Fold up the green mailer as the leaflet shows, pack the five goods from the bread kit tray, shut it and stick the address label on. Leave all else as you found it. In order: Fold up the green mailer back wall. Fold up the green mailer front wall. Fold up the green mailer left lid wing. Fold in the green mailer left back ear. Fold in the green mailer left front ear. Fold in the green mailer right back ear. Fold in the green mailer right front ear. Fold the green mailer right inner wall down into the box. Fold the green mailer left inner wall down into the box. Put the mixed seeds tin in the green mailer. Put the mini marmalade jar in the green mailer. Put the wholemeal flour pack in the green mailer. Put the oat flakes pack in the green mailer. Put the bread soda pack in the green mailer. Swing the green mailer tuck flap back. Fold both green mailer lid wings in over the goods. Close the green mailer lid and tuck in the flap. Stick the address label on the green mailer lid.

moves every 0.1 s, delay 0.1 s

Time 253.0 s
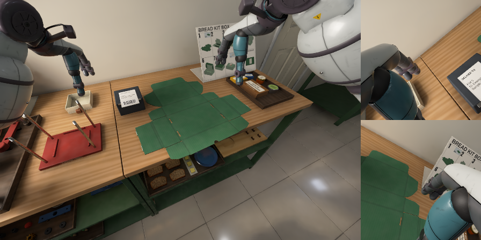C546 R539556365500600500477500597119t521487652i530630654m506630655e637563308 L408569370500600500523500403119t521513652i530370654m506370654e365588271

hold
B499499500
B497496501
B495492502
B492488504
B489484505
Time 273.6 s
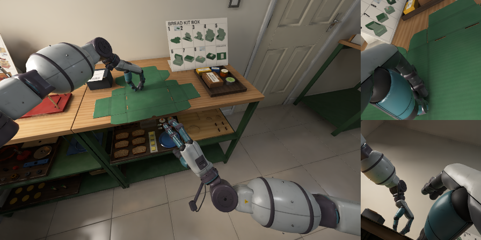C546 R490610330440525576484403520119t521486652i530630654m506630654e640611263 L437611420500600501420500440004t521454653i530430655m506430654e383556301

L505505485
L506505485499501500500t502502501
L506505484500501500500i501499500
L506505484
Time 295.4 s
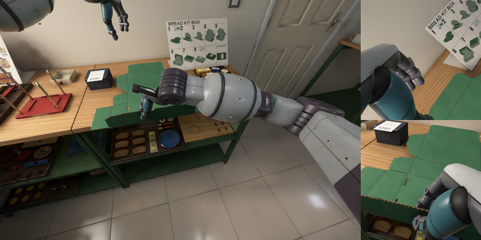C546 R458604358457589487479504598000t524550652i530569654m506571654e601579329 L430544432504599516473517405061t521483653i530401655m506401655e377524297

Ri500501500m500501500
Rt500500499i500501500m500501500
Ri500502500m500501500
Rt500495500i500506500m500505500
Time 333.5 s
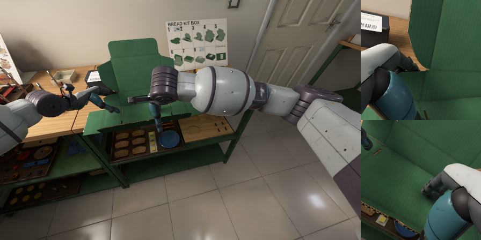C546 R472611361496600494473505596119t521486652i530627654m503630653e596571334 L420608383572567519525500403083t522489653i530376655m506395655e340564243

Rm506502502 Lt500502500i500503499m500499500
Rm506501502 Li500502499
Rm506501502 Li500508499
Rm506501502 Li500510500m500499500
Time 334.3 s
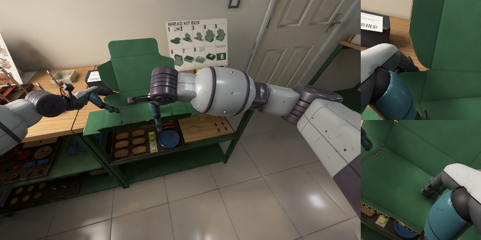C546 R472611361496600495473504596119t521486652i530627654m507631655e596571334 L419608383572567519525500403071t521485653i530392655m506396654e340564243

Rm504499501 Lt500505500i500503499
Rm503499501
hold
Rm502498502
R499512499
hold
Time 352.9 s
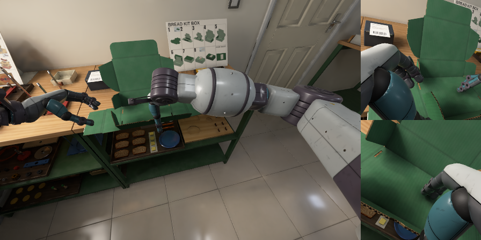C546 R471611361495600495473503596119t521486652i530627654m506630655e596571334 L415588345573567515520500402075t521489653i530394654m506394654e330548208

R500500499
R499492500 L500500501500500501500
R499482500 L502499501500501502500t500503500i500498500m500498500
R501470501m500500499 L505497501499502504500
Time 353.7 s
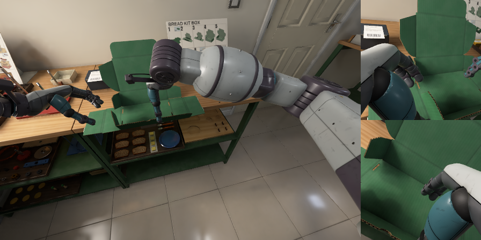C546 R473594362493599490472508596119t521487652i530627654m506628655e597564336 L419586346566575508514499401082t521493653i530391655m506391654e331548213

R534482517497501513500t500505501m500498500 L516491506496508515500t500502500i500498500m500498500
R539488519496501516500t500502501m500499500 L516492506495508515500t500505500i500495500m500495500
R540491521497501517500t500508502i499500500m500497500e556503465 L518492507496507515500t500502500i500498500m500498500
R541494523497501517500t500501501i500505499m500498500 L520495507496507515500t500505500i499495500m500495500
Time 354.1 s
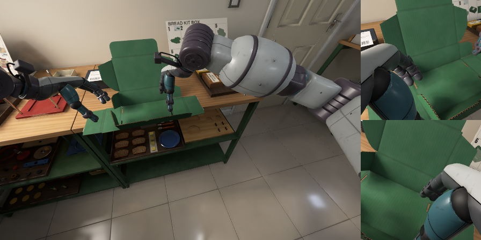C546 R487586369473595486471506596112t521491653i530621656m506626654e618563324 L425582348547588496503494400091t521498653i530386655m506386654e333546230

R540496524497501517500t500504500i500502499m500495500 L524498507496506516500t500502500i499498500m500498500
R537500527496501517500i500498498m500495500 L528501508497505516500t500505500i500495500m500495500e514492547
R534506531496501517500t500503499i500492499m500494500 L532505508498504517500t500502500i500498500m500498500
R530513534497502517500t500503500i500490499m500495500 L534508507498503517500t500505500i500495500m500495500
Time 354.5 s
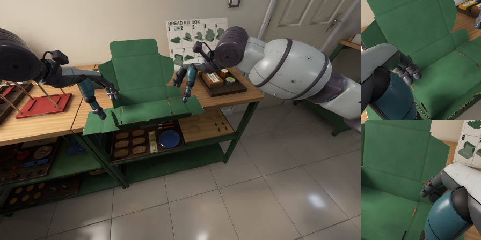C546 R501585379453586482471504596104t522496653i530619655m506620654e634565311 L435582351527596490498490400100t521502653i530382655m506382654e339544248

R527517536497502517500t500506500i500492500m500494500e519507477 L536509506498502517500t500502500i500498500m500498500
R523520535497501516500t500508500m500492500 L535511505499501516500t500505500i500495500m500495500
R520520535498501515500t500510500i500494500m500490500 L532514504500501514500t500502500i500498500m500498500
R513525533498502512500t500509500i500495500m500495500 L524520502499501510500t500505500i500495500m500495500
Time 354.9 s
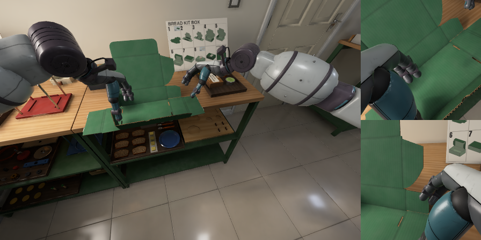C546 R510592393435573479471502596087t522504653i530610655m506611654e639569304 L447588353506599488498488401109t521507653i530377655m506378654e348542267

R505529531499502509500t500504500i500495500m500495500 L515523502499501506500t501506499i500496500m500493500
R494531527t500503500m500497500 L506527501500501503500t501506498i500495499m500492500
R486531522500500502500t500505500i500495500 L502528501i500497499e502510502
R481526514t499500500i500499500 L500529500
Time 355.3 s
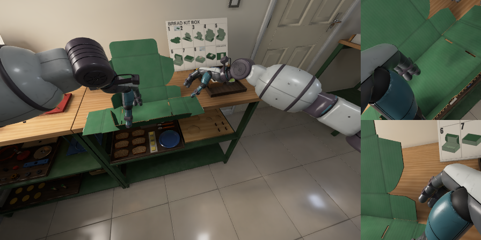C546 R510601403429567479472501596077t522509653i530606655m506607654e636575305 L451596353500599488498488401119t522513652i530373654m505371654e352545272

R480521506t500503500i500498500m500498500 L500528500500500500500
R479513499t500499500i500502500m500499500 L501524501
R479508494e492502505 L502518501
R480505492 L502511501
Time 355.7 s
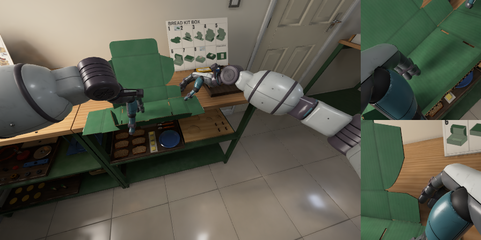C546 R501609405429567479472501596074t521511653i529605655m506605655e628581310 L452607354499599487498487401119t522514651i530373655m505370654e353550272

R484503493 L502505500
R491502495 L501502500
R496502498
Rm500501500
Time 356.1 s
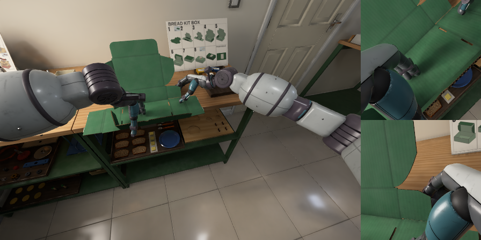C546 R497610403429567480473500596074t521511653i530605655m506605654e627582311 L452609354499599488498488401119t522514651i530373655m505370654e353551273

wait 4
Rm499501501 L500499499
L501499499
hold
hold
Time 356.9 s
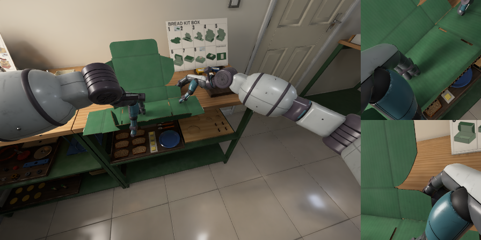C546 R497610403429567480473500596074t521511653i530605655m506605654e627582311 L452608354499599488498488401119t522514651i530373654m505370654e353551273

hold
hold
L500503500
Rm499502500 L500506499
L500508499
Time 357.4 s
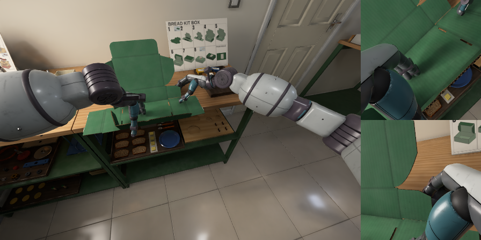C546 R497610403429567480473500596074t521511653i530605655m506605655e627582311 L453609354499599488498488401119t522514651i530373654m505369654e353552273

L499508499
L499509499
L499509500t500496502i500501500m500503501
Rm500501501 L500509502t500495502i501500500m500502501
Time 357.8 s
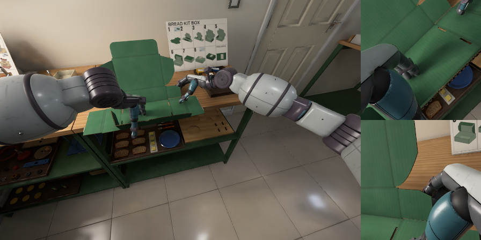C546 R496610403429567480472500596075t521511653i530605655m505606654e627582311 L452610354499600490498490401119t522514651i530373654m506369654e353553272

L499510504t500491503i500502501m500504501
L499510505t500484503i500506501m500506501
L499510505t500475504i499513503m500509502
Rm500500501 L500510505t500472503i499516503m500509502
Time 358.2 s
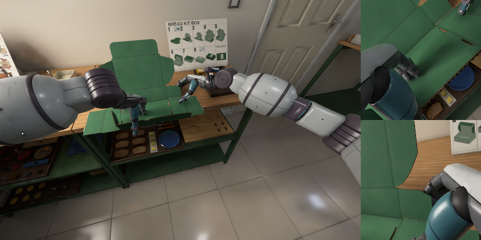C546 R496610403429567480473500596075t521511653i530605655m506607655e627582311 L452611356499600491498491400098t522497656i530381656m506376654e353553273

Rm500499500 L500511505t500479501i499514502m500509502
L499512505t500487499i500511501
L499512504t500493498i500509500m501505500
L499512504t501495498i500509499m501504500
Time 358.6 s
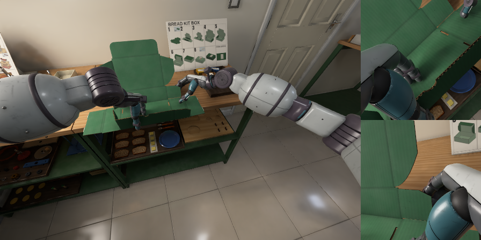C546 R496610403429567480473500596075t521511653i530605655m506606655e627582311 L453610358500600493498493400068t522476656i529390658m505384655e354554274

L499512505t501495498i500510499m501505500
L499512504t501483494i500525495m500522498
L499512503t500486495i500520496m500518498
Rm499500499 L499512502t500493497i501515498m500511499
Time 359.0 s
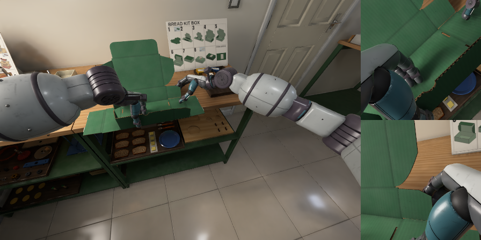C546 R496610403429567480472500596075t521511653i530605655m506606655e627582311 L453611360501600492498492400051t522473653i529402654m506402654e354554274

Lt500497498i501506499m500502500
Lt500500499i501500501m500499501
L499510500t500501500i500497501m500498501
Lt500501500i500496501
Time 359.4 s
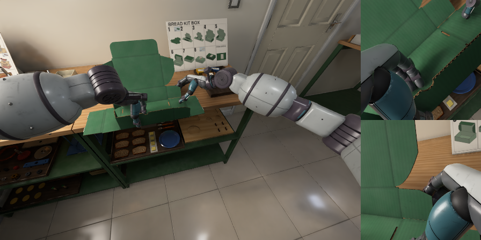C546 R496610403429567479472500596075t521511653i530605655m506606654e627582311 L453611360500600491498491400050t522477653i529408653m506404654e355554275

Rm500500501 Lt499501500i500495501m500497501
Lt499501500m500497501
Rm500499501 Lt499501500i500495501
Lt499501500m500497501
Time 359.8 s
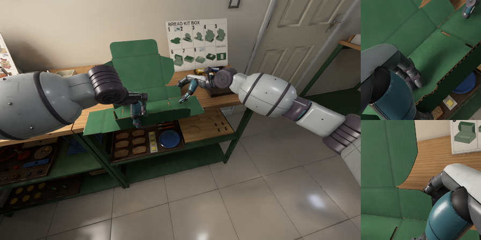C546 R496610403429567480472500596075t521511653i530605655m506606654e627582311 L453611360500600491498491400053t522479653i529407654m506404654e355554275

L499511500t499501500i501494501
hold
R500501499
R502499496 Lt500501500
R504496492500501500500 Li500494501m500496501
R506493488
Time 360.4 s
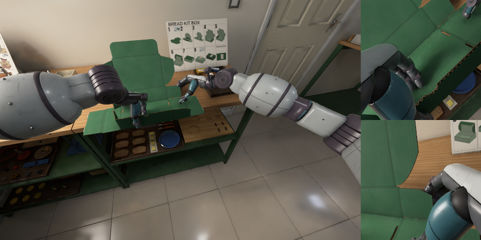C546 R497609402429567479473500596075t521511653i530606655m506605655e628581310 L453611360500600491498491400055t522481653i530407654m506404654e355554275

R505494484
R502496483
R500497483m500501500
R497496482
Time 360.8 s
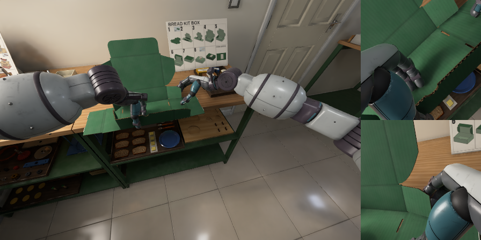C546 R499607395429567481474500596075t521511653i529607654m506605655e633580306 L453611360500600491498491400056t522481653i529407654m506403654e355554275

R494497482i501498500
R491498482
R488499484i501497500
R486498486e499500502
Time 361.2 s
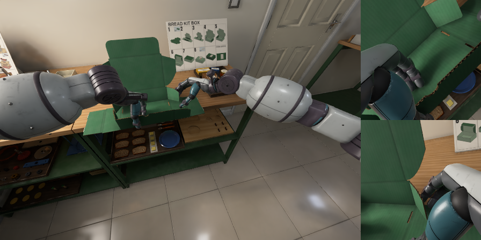C546 R497605389429567481474500596076t521511653i530607654m506606655e634579305 L453611360500600491498491400056t522481653i529407654m506403654e355554275

R483498489
R481499492
R480501495
R481502497
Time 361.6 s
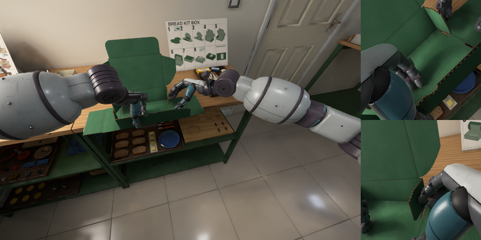C546 R491604383429567481474500596075t521510653i530605654m506606655e633580306 L453611360500600491498491400056t522481653i529407654m506403654e355554275

R480502499
R480501502
R481501504
R484500505
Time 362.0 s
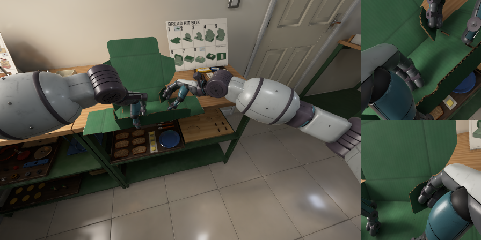C546 R483604382429567480473500596074t521510653i530604654m506606655e628583310 L453611360500600491498491400056t522481653i529407654m506403654e355554275

R489501506i500501501
R494501505
hold
Ri500501500
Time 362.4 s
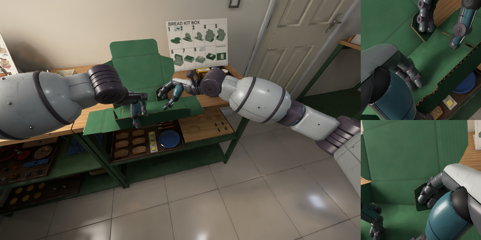C546 R478604384429567480473500596075t521510653i530605655m506606655e623585312 L453611360500600491498491400056t522481653i529407654m506403654e355554275

hold
Ri500502499
hold
hold
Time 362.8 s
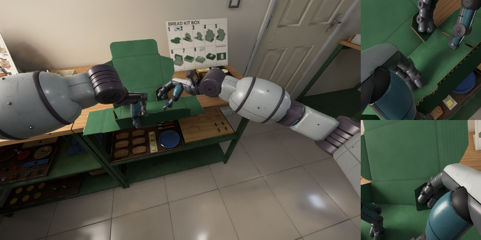C546 R478604384429567480473500596075t521510653i530605655m506606655e623585312 L453611360500600491498491400056t522481653i529407654m506403654e355554275

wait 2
Ri499500500
hold
R499503503
Re500497501
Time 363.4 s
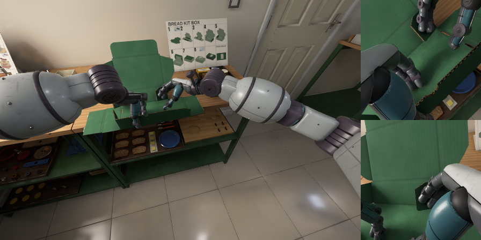C546 R478603384429567480473500596075t521510653i529606654m506606655e623585312 L453611360500600491498491400056t522481653i529407654m506403654e355554275

R499503503
hold
Ri501500500
hold
hold
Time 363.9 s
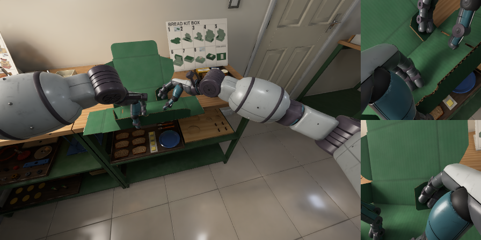C546 R478604384429567480473500596075t521510653i530606654m506606655e623585313 L453611360500600491498491400056t522481653i529407654m506403654e355554275

R501501502
R505502501
R514502499
R524503497
R533503495
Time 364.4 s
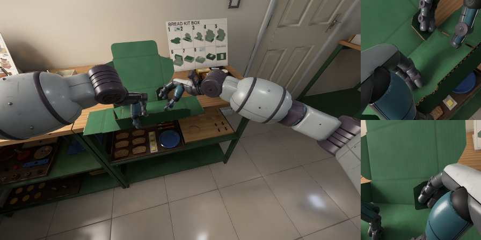C546 R480604384429567480473500596075t521510653i530605654m506606655e625584311 L453611360500600491498491400056t522481653i529407654m506403654e355554275

R537504495
R538504496
R538504497
R539504495e529480477
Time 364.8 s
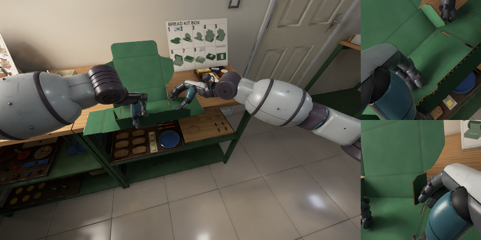C546 R496605381429567481474500596075t521510653i530605654m506606655e639578301 L453611360500600491498491400056t522481653i529407654m506403654e355554275

R539504492
R538503489
R533503484
R526504477
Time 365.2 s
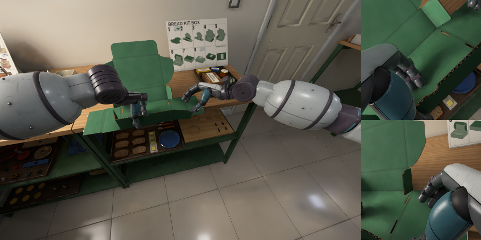C546 R512606377429567481474500596075t521511653i530606654m506606655e650569290 L453611360500600491498491400056t522481653i529407654m506403654e355554275

R519503471
R514503467
R510503465
R506502464
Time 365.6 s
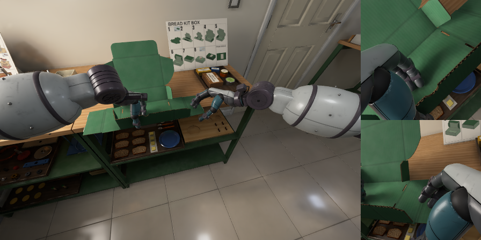C546 R519606364429567481474499596075t521511653i530606654m506606655e658562280 L453611360500600491498491400056t522481653i529407654m506403654e355554275

R500502465
R491501470
R483501477
R478502486e494510508
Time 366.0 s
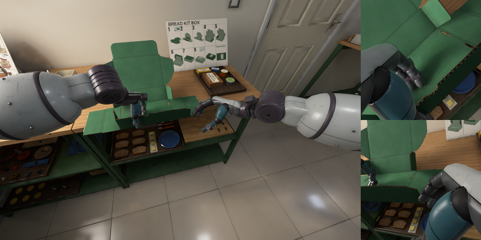C546 R519607352429567481474500597075t521511653i530606654m506606655e661558276 L453611360500600491498491400056t522481653i529406654m506403654e355554275

R479502493
R486501499
R493502500
hold
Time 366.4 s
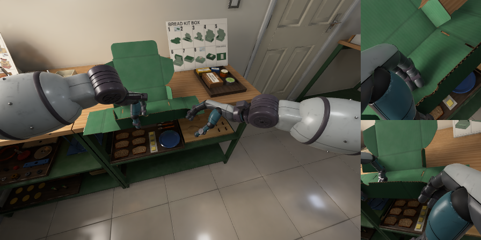C546 R512607348429567480473500596075t521511653i530606654m506606655e659562279 L453611360500600491498491400056t522481653i529407654m506403654e355554275

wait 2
R500501502
R499500503
R498498507
R496496511
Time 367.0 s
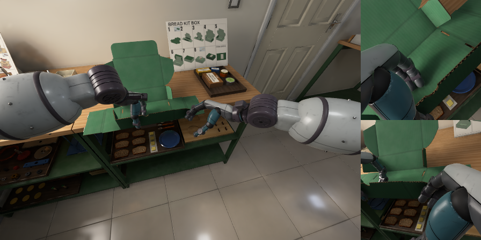C546 R511607348429567480473500596075t521511653i530606654m506606655e658563279 L453611360500600491498491400056t522481653i529406654m506403654e355554275

R495495515
R494495518500500501500
R494497520
R493499520
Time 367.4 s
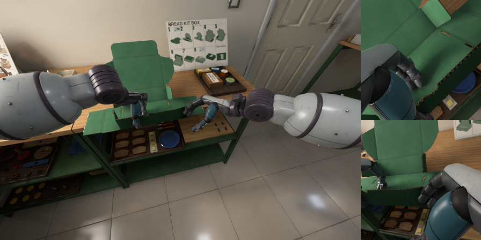C546 R509604354428567480473500596075t521511653i530606654m506606655e656566283 L453611360500600491498491400056t522481653i529406654m506403654e355554275

R491500520
R489500519 Lt500507500i500489501m500492501
R487501517
R485501515
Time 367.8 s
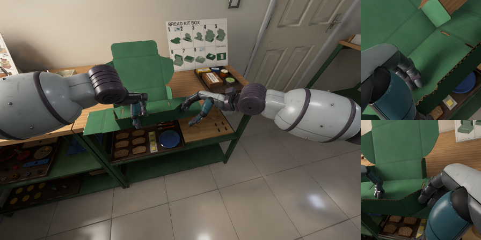C546 R505604361428566480473500596074t521511653i530604654m506606655e651570289 L453611360500600490498490400062t522486653i529406654m506401654e355554275

R483502512i499502500 Lt500499500i501493501m500498501
R500502502 Lt500501500i501488501m500494501
Lt500502500i501485501m499492501
R508501498i500502501 Li501482501m499490501
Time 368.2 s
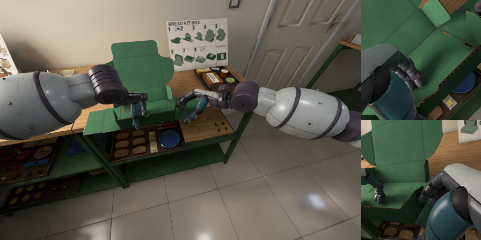C546 R504604362428567480473500596075t521511653i529605654m506606655e650572290 L453611360500600490498490400064t522488653i529406654m506400653e355554275

Lt500502500i501480501m499489502
Ri501501500 Li501479500
Li501479500m500492502
Li501480499
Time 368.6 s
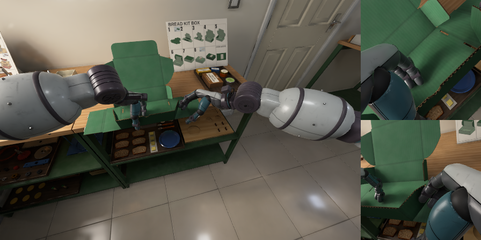C546 R504604362428567480473500596075t521511653i530607655m506606655e650572290 L453611360500600491498491400073t522490653i530398654m506395654e355554275

Li501481499m500493501
L498512503
R496502503i500499500 L498511502
R492502503 Li500491499m500494501
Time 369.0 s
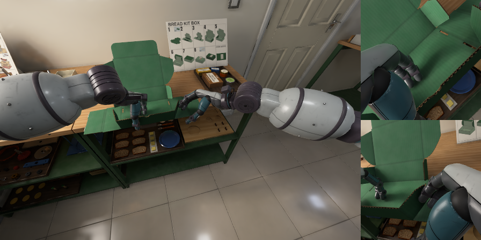C546 R504604362428567480473500596075t521511653i530607655m506606655e649572290 L453611360500600491498491400079t522490653i530388654m506393654e354554275

R487502502499499499500 Li500493500
R483502503 Li500495500m500496501
R480502502i501500500 Li500496500
R480501501i501500500 Li500497500m500497501
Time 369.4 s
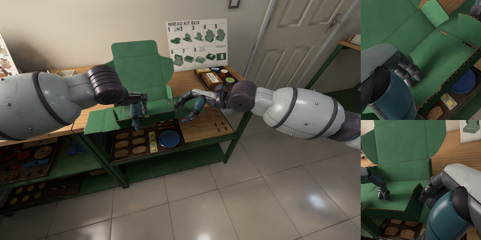C546 R499604363429567479473500596075t521510653i530605655m506606655e647575293 L453611360500600491498491400080t522490653i530388655m506392654e354554275

R480500498 Li500499500
R481501496 Li500499500m500497501
R482502494 Lt500499500i500501500
R484501493 Li500502500m500497501
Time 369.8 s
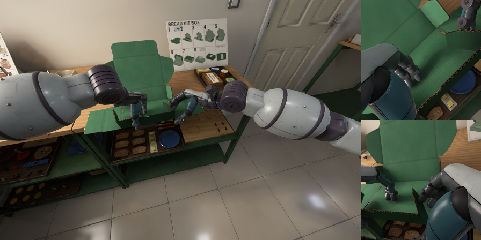C546 R490604361429567479473501596075t521510653i530606655m506606655e640581297 L453611360500600491498492400079t522490653i530389655m506393654e354554275

R485501492e493506506 Li500502500
R488501492 Li499503501m500497502
R491501494 Lt499498501i499504501
Ri500499500 Li499505501
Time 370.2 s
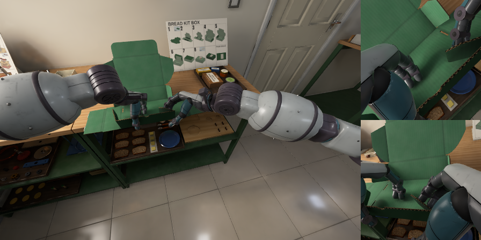C546 R486603357429567479473501596075t521510653i530606655m506606655e638583299 L453610360500600492498492400078t521490653i530390655m506394655e355554275

R497501500i499499500 Li499506500
hold
Li499507500
Lm501496501
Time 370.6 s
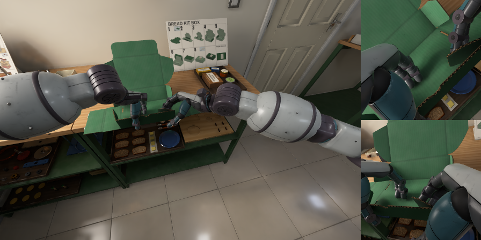C546 R485603356429567479473500596075t521510653i529606655m506606655e637583299 L453610360500600492498492400075t521490654i530393655m506395655e355554275

Li500507500
Lt501499500
Lt501499499
Li500507499
Ri501499500 Lm500495500
Li499507500
hold
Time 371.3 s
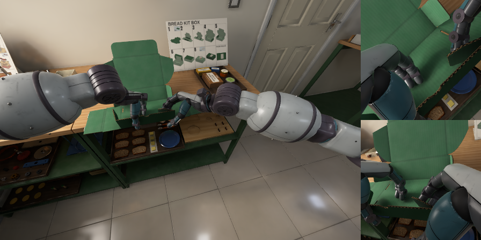C546 R485603356429567479473500596075t521510653i530606655m506606655e637583299 L453610360500600491498491400073t522489653i530397654m506395654e355554275

Ri500499500 Li500502501
Lm499496501
Li500501501m499496502
Li500500501
Lt499500501
Li500499500
hold
Li501498500
Li501498500
Li501497500
